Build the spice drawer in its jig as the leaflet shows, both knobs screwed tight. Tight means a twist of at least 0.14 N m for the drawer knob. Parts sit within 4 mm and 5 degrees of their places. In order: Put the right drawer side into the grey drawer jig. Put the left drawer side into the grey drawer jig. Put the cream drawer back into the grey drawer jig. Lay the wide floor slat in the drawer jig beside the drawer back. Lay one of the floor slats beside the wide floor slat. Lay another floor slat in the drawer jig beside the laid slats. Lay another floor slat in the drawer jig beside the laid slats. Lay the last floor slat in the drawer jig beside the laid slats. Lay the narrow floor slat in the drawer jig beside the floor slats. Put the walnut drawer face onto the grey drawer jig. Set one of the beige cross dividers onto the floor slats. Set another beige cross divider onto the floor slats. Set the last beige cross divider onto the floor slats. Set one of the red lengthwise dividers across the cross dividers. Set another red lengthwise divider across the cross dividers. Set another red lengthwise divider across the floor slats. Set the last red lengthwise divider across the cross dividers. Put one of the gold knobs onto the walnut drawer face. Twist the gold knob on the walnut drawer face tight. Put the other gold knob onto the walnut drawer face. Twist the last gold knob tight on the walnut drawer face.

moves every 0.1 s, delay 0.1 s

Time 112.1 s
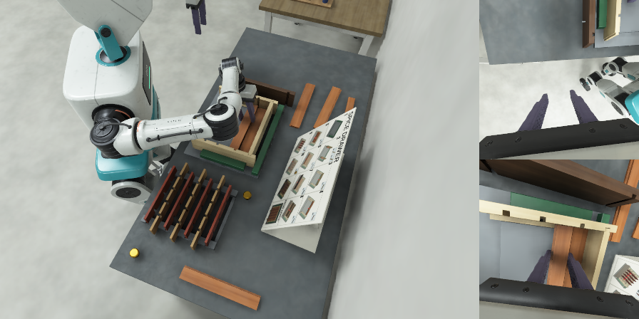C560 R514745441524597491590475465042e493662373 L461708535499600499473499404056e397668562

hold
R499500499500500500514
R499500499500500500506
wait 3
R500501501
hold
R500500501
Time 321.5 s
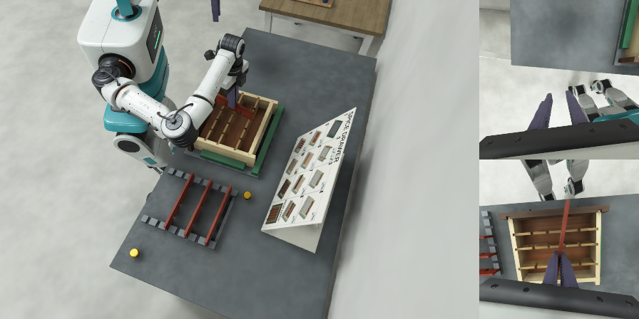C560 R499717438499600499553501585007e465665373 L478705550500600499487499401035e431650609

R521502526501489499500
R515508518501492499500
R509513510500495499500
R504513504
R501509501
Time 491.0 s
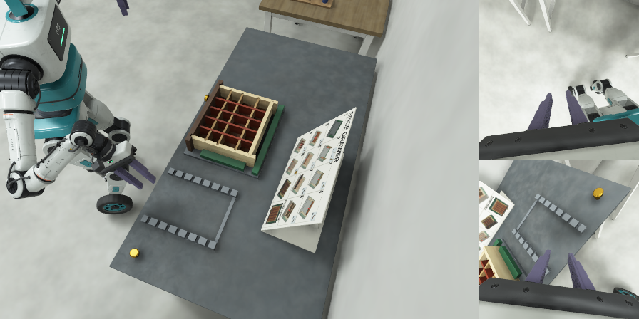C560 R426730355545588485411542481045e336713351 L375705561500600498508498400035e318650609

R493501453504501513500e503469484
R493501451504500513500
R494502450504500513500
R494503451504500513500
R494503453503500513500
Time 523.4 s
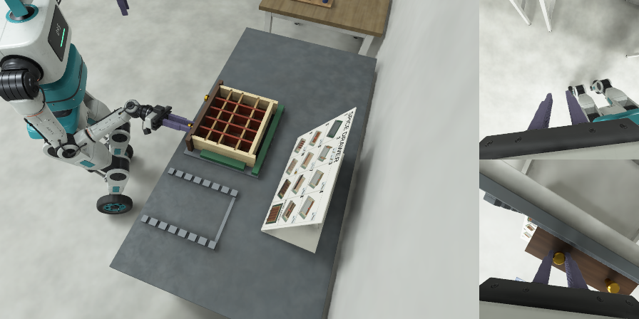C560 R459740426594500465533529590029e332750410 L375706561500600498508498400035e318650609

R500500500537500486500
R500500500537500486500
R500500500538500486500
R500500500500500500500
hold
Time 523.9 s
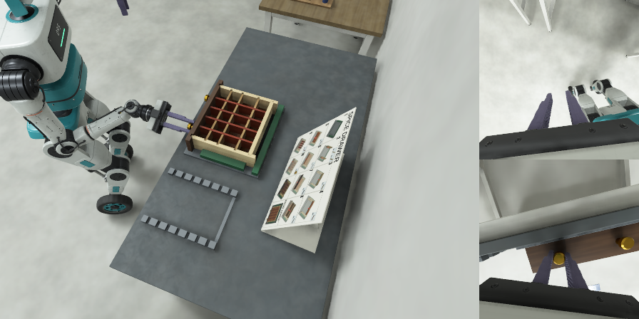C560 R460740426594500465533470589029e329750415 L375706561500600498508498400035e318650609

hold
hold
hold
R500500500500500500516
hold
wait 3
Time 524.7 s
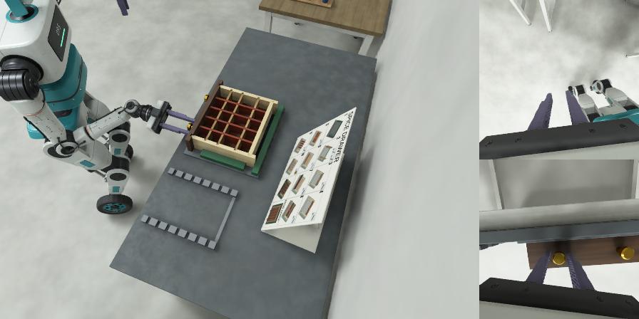C560 R459740426594500465534477591045e330750414 L375706561500600498508498400035e318650609

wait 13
Re509499484
Re518497469
Re522495466
Re524493468
Re525491470
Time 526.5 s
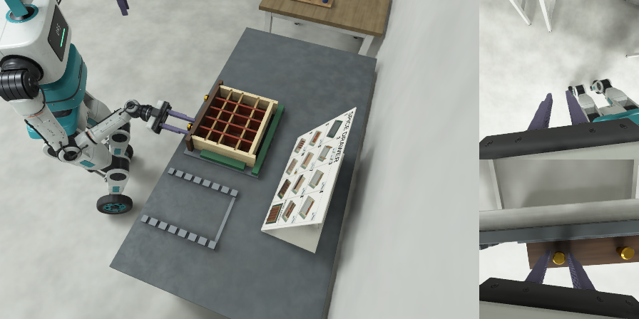C560 R459740426594499465534477591045e336749404 L375706561500600498508498400035e318650609

Re525489472
Re522489478
hold
hold
hold
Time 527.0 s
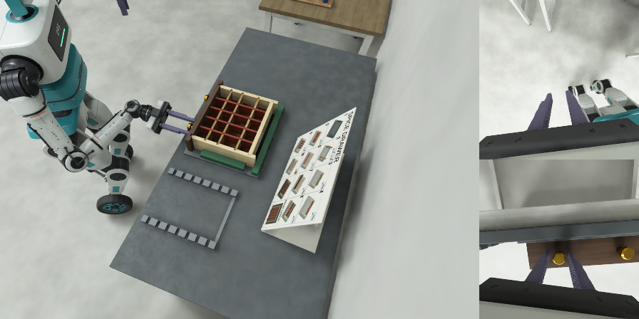C560 R459740426594500465534477591045e347744392 L375706561500600498508498400035e318650609

R500500500499500501500
R500500500490500504500
R500499500480500507500
R500500500475500509500
R500500500474500510500
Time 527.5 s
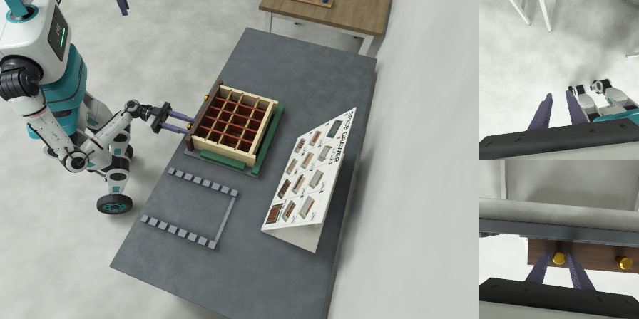C560 R459740426594499465535498594045e348744391 L375706561500600498508498400035e318650609

R500500500474500510500
R500500501474500510500
R501500500474500510500
R500500500474500510500
R500500500474500510500
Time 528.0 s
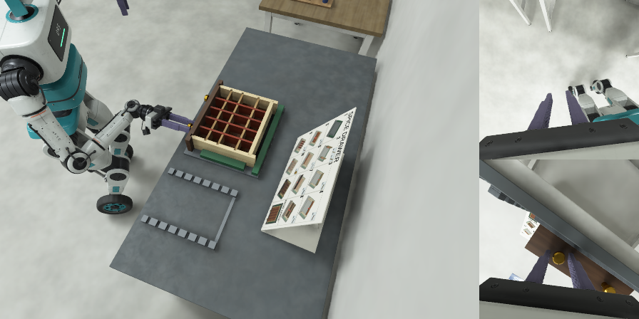C560 R459740426594500466529554579045e351742388 L375706561500600498508498400035e318650609

R500499500475500510500
R500500500475500510500
R500500500474500510500
R500500500474500510500
R500500500474500510500
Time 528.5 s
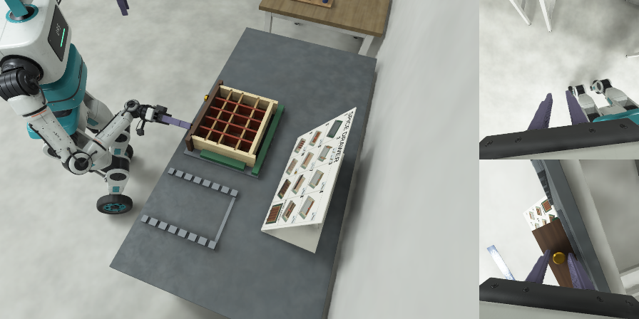C560 R459740425594500466517586548045e353740386 L375706561500600498508498400035e318650609

R500500500474500510500
R500500500474500510500
R500500499474500509500
R500500499475500509500
R500500500475500510500
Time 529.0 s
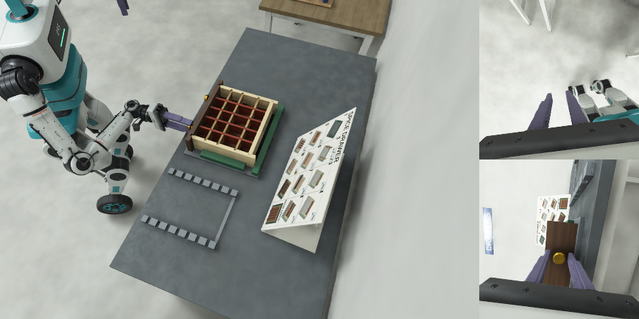C560 R459740425594500466500600500045e357738384 L375706561500600498508498400035e318650609

R500499501474500510500
R500500500474500510500
R500501499474500510500
R500500500474500510500
R500500500474500510500
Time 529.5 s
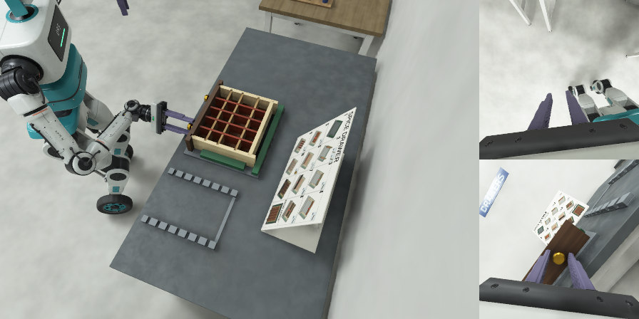C560 R459739424594500465481584449045e360735382 L375706561500600498508498400035e318650609

R500500500474500510500
R501500500475500509500
R500500500475500510500
R500500500474500510500
R500500500474500510500
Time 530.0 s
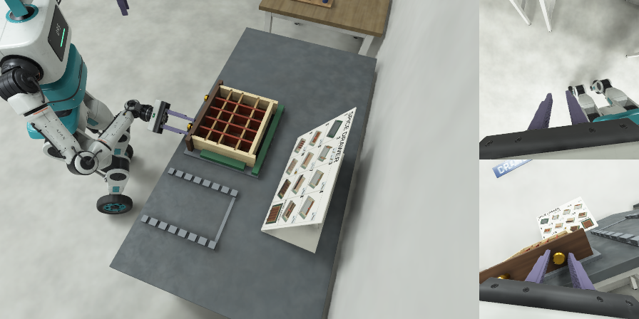C560 R459739424594501465470550419045e363733381 L375706561500600498508498400035e318650609

R500500500475500509500
R500500500484500506500
hold
hold
hold
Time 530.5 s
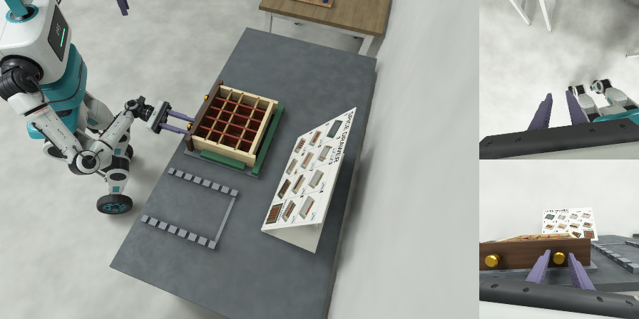C560 R459739424594500465466521408045e365732380 L375706561500600498508498400035e318650609

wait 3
R500500501500500500497
hold
hold
R500500500500500500497
hold
R500500500500500500497
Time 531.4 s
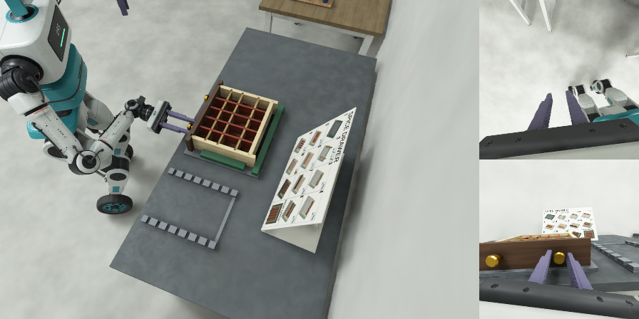C560 R459739425594500465466521408039e365732381 L375706561500600498508498400035e318650609

hold
R500500499500500500497
hold
R500500500500500500497
hold
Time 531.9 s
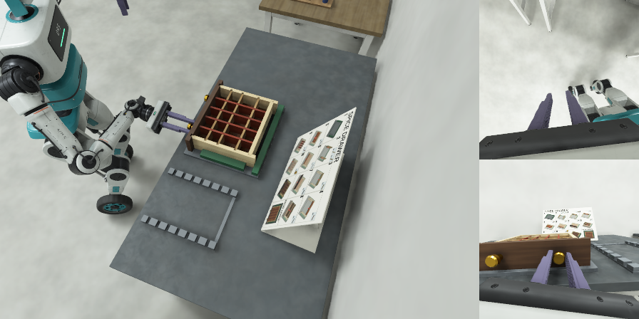C560 R459739424594500465466521408033e365732380 L375706561500600498508498400035e318650609

R500500500500500500497
hold
R500500500500500500497
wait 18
R500500500507500497500
R500500500522500492500
R500500500533500488500
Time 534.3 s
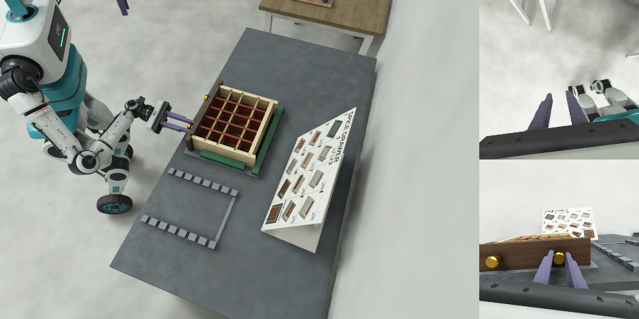C560 R459739424594500465466525409029e365732381 L375706561500600498508498400035e318650609

R500500500537500486500
R500500500537500485500
R500500500537501486500
R500500500538501486500
R500500500538500486500
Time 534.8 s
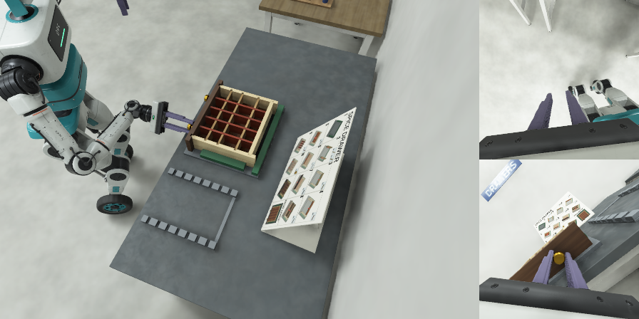C560 R459739424594500466480582447029e359736383 L375706561500600498508498400035e318650609

R500500500537500486500
R500500500537500486500
R500500500537500486500
R500500500538500486500
R500500500538501486500
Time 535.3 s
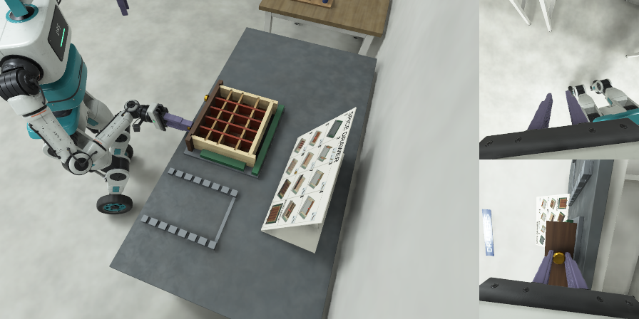C560 R459740425594500466505599514029e353740386 L375706561500600498508498400035e318650609

R500500500537501486500
R500500500537500486500
R500500500537500486500
R500500500537500486500
R500500500538500486500
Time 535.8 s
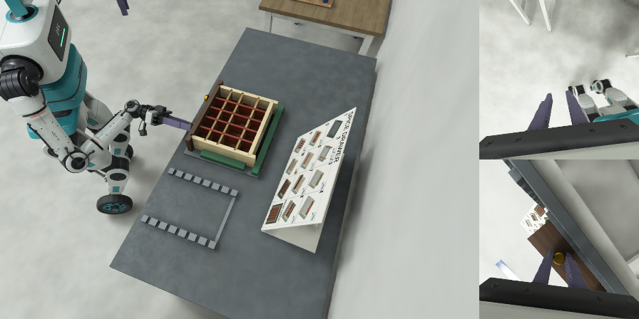C560 R459740426594500465527561574029e348744391 L375706561500600498508498400035e318650609

R500500500538500486500
R500500500537500485500
R500500500537500485500
R500500500538500486500
R500500500538500486500
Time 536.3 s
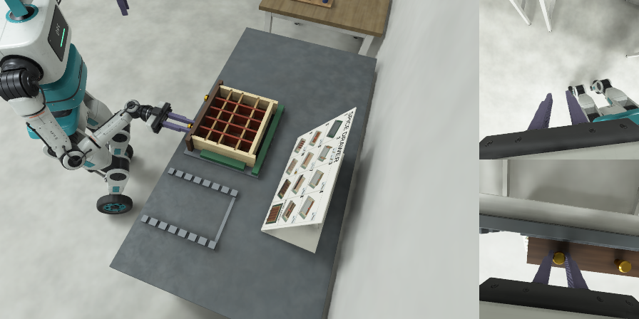C560 R460740426594499465534490593029e342747396 L375706561500600498508498400035e318650609

R500500500537500486500
R500500500537500486500
R500500500537500486500
R500500500537500486500
R500500500530500489500
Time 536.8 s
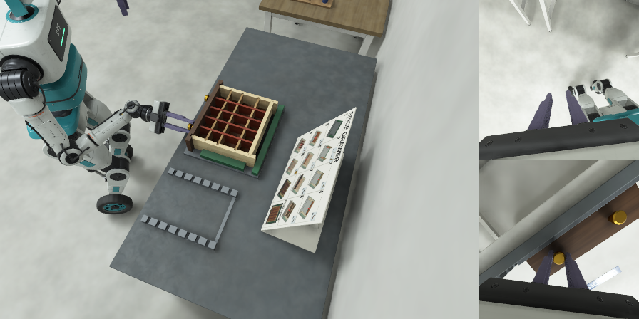C560 R460739426594499465523425562029e337749402 L375706561500600498508498400035e318650609

R500500500516500494500
hold
hold
R500500500500500500516
hold
hold
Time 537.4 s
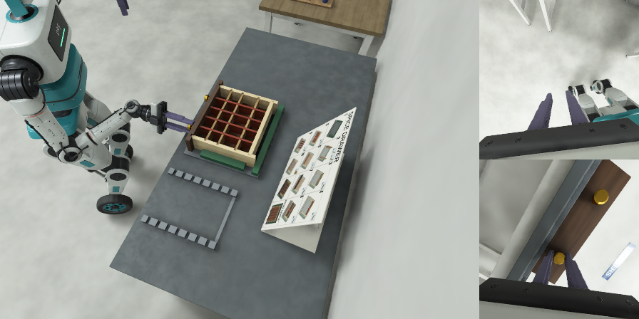C560 R460739426594499465514408538029e336749405 L375706561500600498508498400035e318650609

hold
hold
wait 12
R500500500495500502500
R500500500483500506500
R500500500474500510500
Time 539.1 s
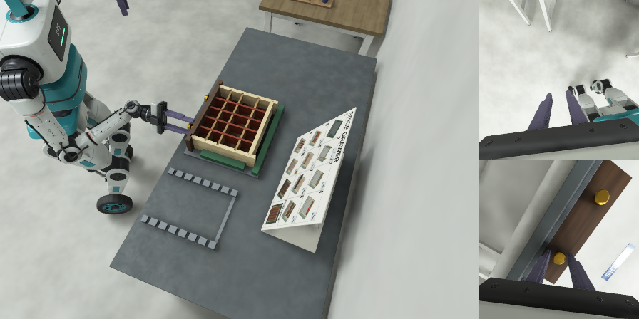C560 R460739426594500465515410541045e336749404 L375706561500600498508498400035e318650609

R500500500472500511500
R500499500472500511500
R500500500471500511500
R500501500471500511500
R500501500471500511500
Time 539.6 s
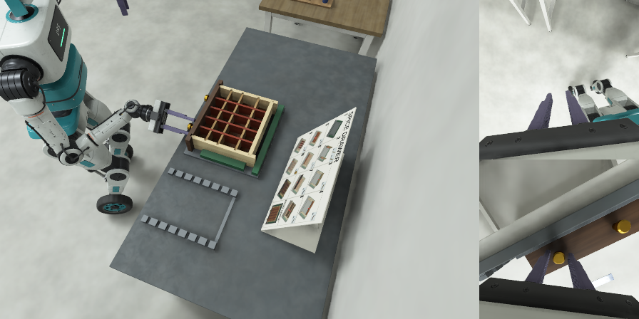C560 R460739426594499465529446579045e338748401 L375706561500600498508498400035e318650609

R500500500472500511500
R500499500472500511500
R500499500471500511500
R500500500471500511500
R500501500472500511500
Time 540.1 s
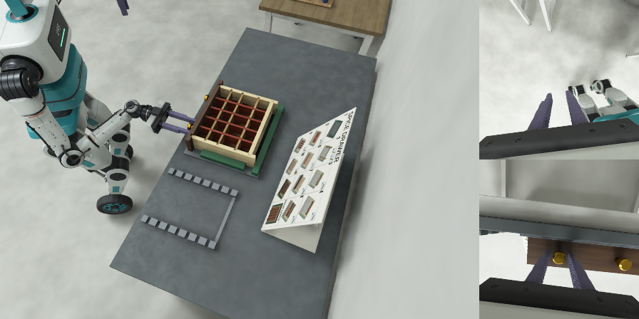C560 R460740426594500466534501594045e340747398 L375706561500600498508498400035e318650609

R500500500472500511500
R500500500472500511500
R500500500471500511500
R500500500471500511500
R501500500472500511500
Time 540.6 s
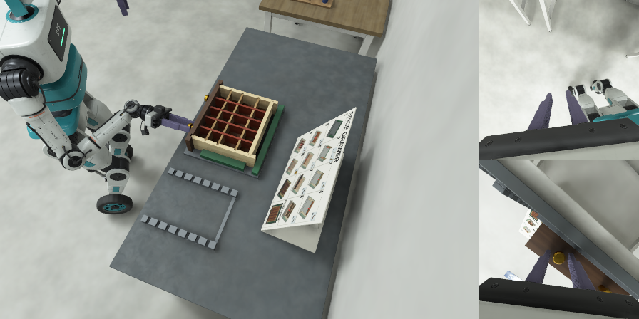C560 R459740426594500466528556578045e343746395 L375706561500600498508498400035e318650609

R501500500472500511500
R500500500471500510500
R499501499471500510500
R500500500472500511500
R500499500472500511500
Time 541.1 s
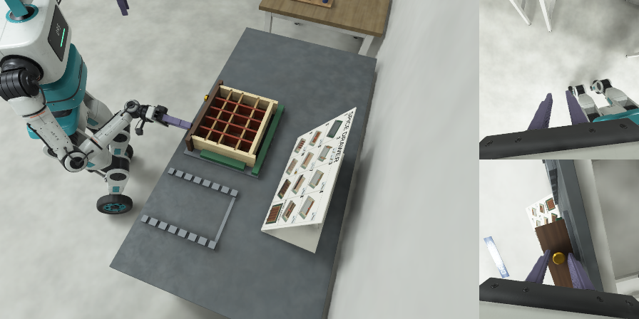C560 R459740425594500466513592536045e346744392 L375706561500600498508498400035e318650609

R500500500471500511500
R500501500471500511500
R500500500472500511500
R500500500472500511500
R500500500477500509500
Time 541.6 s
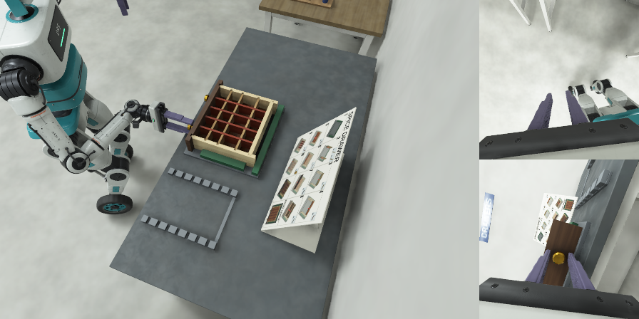C560 R459740424594501466493598483045e350743389 L375706561500600498508498400035e318650609

R501500500488500504500
hold
R500500501500500500500
hold
hold
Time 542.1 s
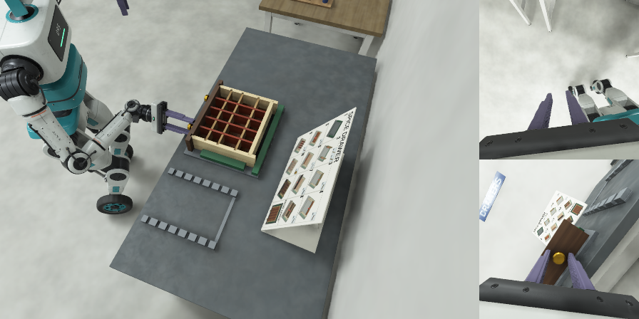C560 R459740424594501465486591462045e351742388 L375706561500600498508498400035e318650609

hold
hold
R500499500500500500497
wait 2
R500500499500500500497
hold
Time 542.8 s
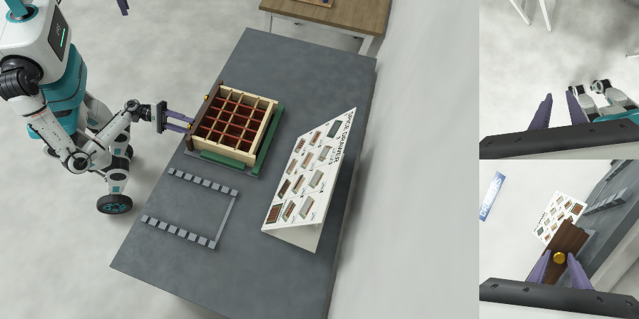C560 R459739424594501465485592462039e351742388 L375706561500600498508498400035e318650609

R500501500500500500497
hold
R500500500500500500497
hold
R500500500500500500497
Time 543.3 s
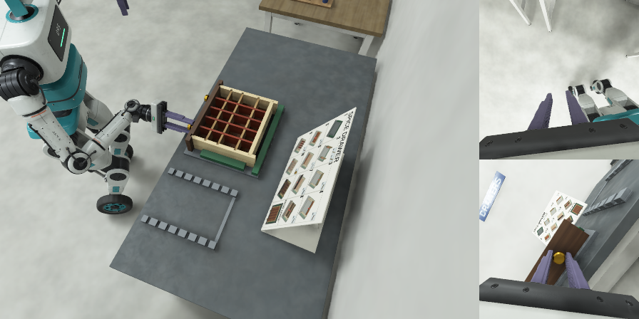C560 R459740424594501465486592462033e351742388 L375706561500600498508498400035e318650609

hold
R500500500500500500497
hold
R500500500500500500497
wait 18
R500500500507500497500
R500500500522500492500
R500500500533500488500
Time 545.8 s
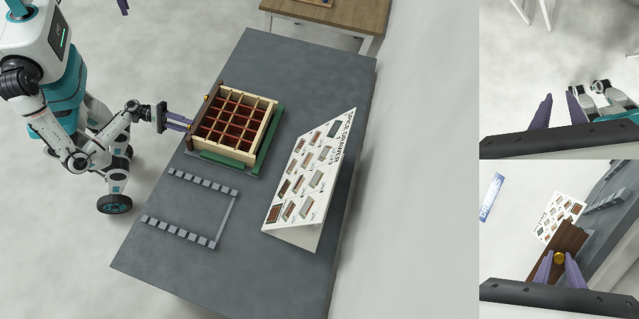C560 R459740424594500465489595470029e350743389 L375706561500600498508498400035e318650609

R500500500536500486500
R500500500537500486500
R500500500537500486500
R500500500537501486500
R500500500537501486500
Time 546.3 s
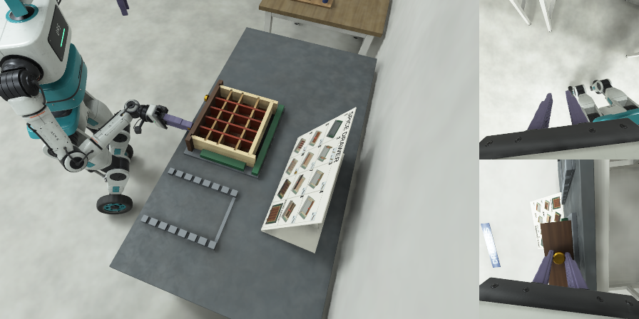C560 R459740425594500466511594531029e346745393 L375706561500600498508498400035e318650609

R500500500537500486500
R500500500537500486500
R500500500537500486500
R500500500537500486500
R500500500537500486500
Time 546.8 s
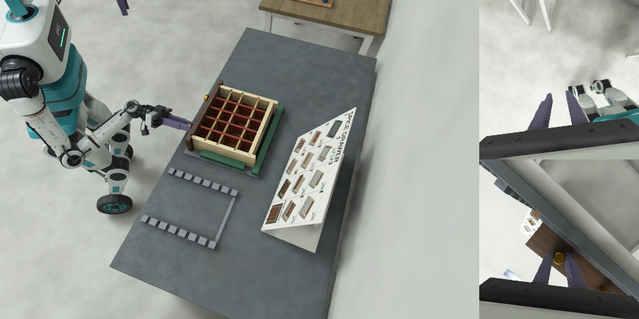C560 R460740426594500466530547583029e341747398 L375706561500600498508498400035e318650609

R500500500537500486500
R500500500537500486500
R500500500537500486500
R500500500537500486500
R500500500537500486500
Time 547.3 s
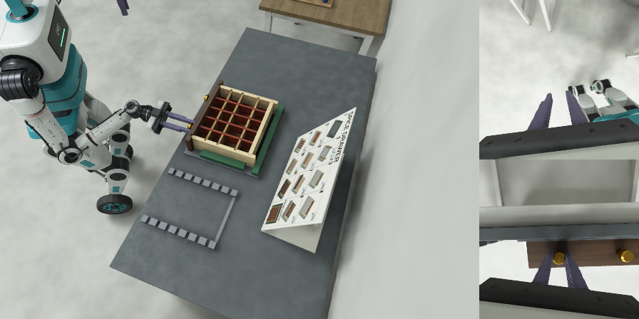C560 R460740426594499466533474591029e336749404 L375706561500600498508498400035e318650609

R500500500537500486500
R500500500537500486500
R500500500537500486500
R500500500530500489500
R500500500515501495500
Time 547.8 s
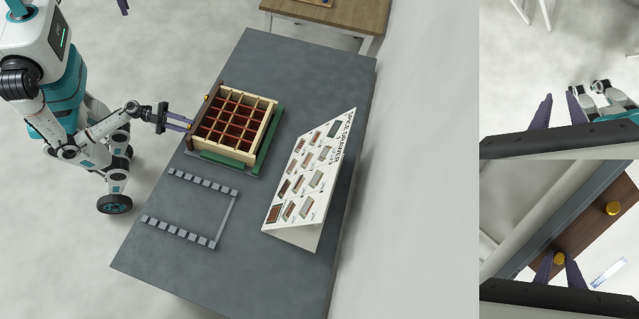C560 R460739426594499466517415550029e332750409 L375706561500600498508498400035e318650609

R500500500504500499500
hold
R500500500500500500500
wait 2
R500500500500500500516
hold
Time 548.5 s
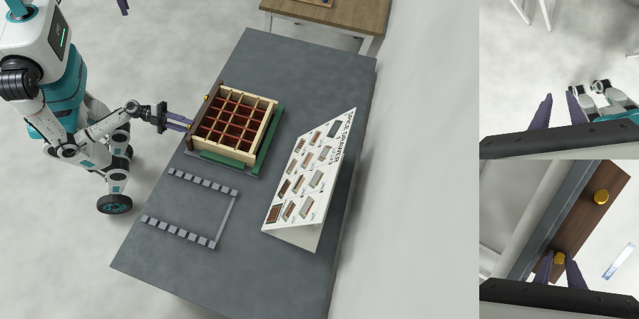C560 R460739426594499465513408538029e332750411 L375706561500600498508498400035e318650609

hold
hold
hold
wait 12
R500500500495500502500
R500500500483500506500
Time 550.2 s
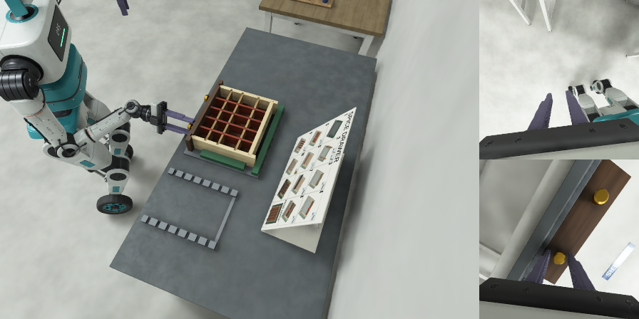C560 R460739426594499465513408538045e332750411 L375706561500600498508498400035e318650609

R500500500474500510500
R500500500472500511500
R500499500472500511500
R500500500471500511500
R500500500471500511500
